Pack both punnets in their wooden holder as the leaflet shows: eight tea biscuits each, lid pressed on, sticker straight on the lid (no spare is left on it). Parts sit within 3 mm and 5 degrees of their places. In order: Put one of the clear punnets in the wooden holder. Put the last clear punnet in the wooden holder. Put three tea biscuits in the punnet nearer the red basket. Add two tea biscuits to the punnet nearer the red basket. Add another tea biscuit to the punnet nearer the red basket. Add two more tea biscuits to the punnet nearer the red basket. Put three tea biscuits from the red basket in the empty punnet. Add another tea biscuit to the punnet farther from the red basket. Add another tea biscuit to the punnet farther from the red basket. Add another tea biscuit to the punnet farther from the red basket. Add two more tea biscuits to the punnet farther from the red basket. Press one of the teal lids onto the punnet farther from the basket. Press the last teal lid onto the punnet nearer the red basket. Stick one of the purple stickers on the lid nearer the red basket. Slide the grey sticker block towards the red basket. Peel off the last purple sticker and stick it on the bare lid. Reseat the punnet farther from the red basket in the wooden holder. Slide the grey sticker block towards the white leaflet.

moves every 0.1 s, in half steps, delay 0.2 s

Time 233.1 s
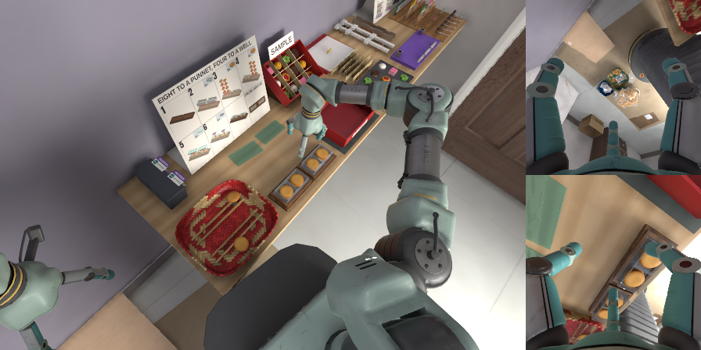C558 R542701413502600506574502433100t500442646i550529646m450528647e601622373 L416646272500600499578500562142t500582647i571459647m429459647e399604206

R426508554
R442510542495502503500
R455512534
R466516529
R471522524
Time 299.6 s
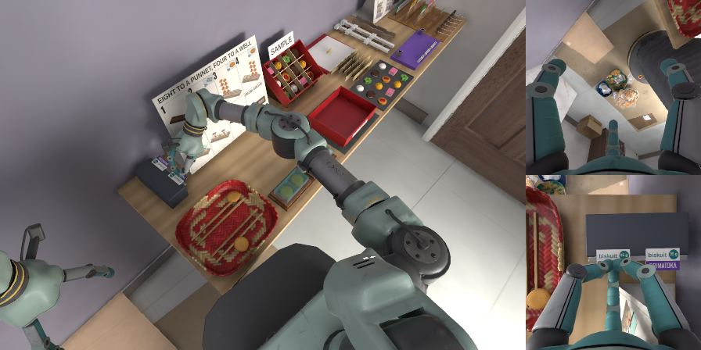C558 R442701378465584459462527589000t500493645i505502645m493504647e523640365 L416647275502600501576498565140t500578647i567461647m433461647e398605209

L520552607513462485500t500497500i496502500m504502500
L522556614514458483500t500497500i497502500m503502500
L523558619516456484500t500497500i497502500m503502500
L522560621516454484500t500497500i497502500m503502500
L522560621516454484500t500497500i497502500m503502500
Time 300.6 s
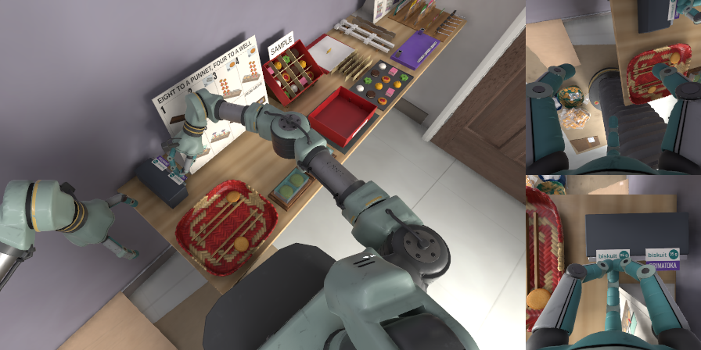C558 R442701378465584459462527589000t500493645i505502645m493504646e523639365 L423668319516596523528474592117t500567647i557467647m443467647e396623240

L523558612518456485500t500497500i496502500m504502500
L520552601515458486500t500497500i496502500m504502500
L517544583514464488500t500497500i496502500m504503500
L515538566511472491500t500496500i496503500m504503500
L514536555t500496500i496503500m504503500
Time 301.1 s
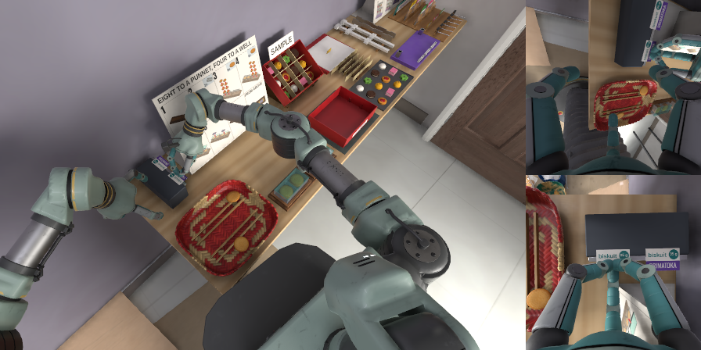C558 R442701378465584459462527588000t500493645i505502645m493504646e523639365 L427679342517591537496463593105t500563647i552470647m449470647e401635253

L513538552t500496500i496503500m504502500
L513540552t500496500i496502500m504502500
L513544550t500496500i496502500m504502500
L514546549t500496500i496502500m504502500
L514546547t500496500i496502500m504503500
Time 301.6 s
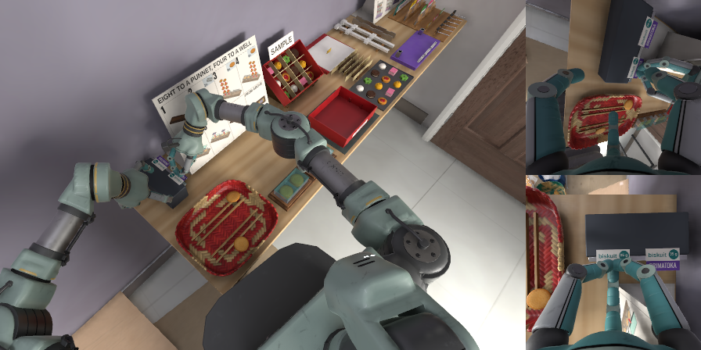C558 R442701378465584459462527589000t500493645i505502645m493504646e523639365 L429686352517589542486460591094t500558647i546473647m454473647e404640259

L515548545t500497500i496502500m504503500
L514546542t500496500i496503500m504503500
L512538535t500496500i496503500m504502500
L510530526t500495500i496503500m505502500
L506518514t500495500i495502500m505502500
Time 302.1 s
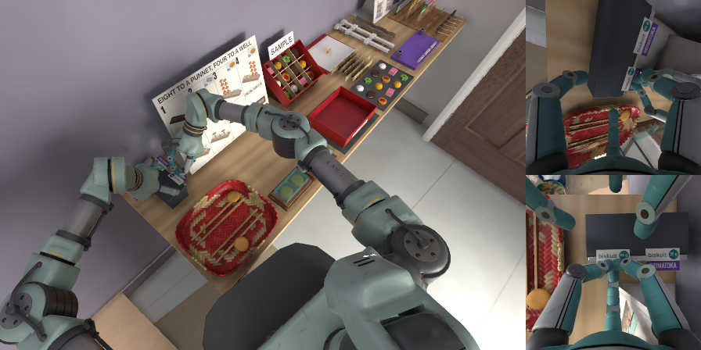C558 R442701378465584459462527589000t500493645i505502645m493504646e523639365 L431695362517589542486460591082t500552647i541476647m459477647e410645268

Lt500495500i495502500m504503500
Lt500495500i495502500m504503500
Lt500495500i500501500m505503500
Lt500495500i501500500m505503500
Lt500495500m505503500
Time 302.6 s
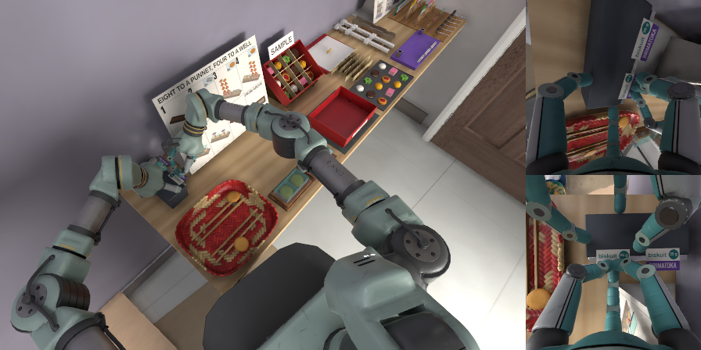C558 R442701378465584459462527589000t500493645i505502645m493504646e523639365 L432698365516589542486460591067t500544647i536479647m466481647e412647271

Lt500495500m505503500
Lt500494500m505503500
Lt500494500m505503500
Lt500494500m505503500
Lt500494500m505503500
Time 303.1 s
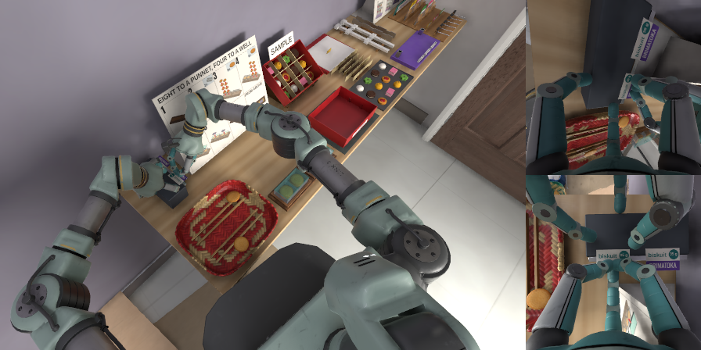C558 R442701378465584459462527588000t500493645i505502645m493504646e523639365 L432698366516589542486460591057t500536647i537478647m473485647e412647271

Lt500494500m505503500
Lt500494500m505503500
Lt500494500m505503500
Lt500494500m505503500
Lt500494500m505503500
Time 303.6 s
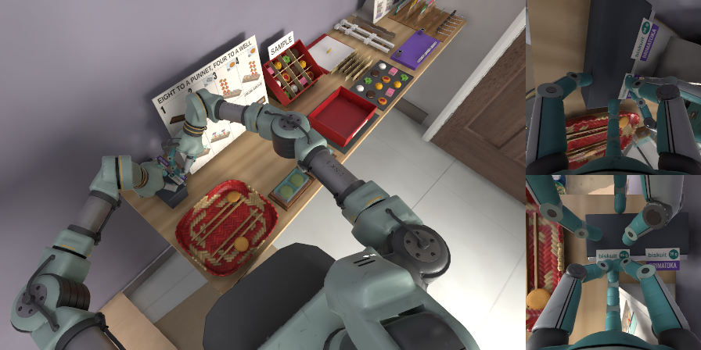C558 R442701378465584459462527588000t500493645i505502645m493504646e523639365 L432698366516589542486460591047t500527647i537478647m480488647e412647271

Lt500494500m505503500
Lt500494500m505503500
Lt500494500m505503500
Lt500494500m505503500
Lt500494500m506503500
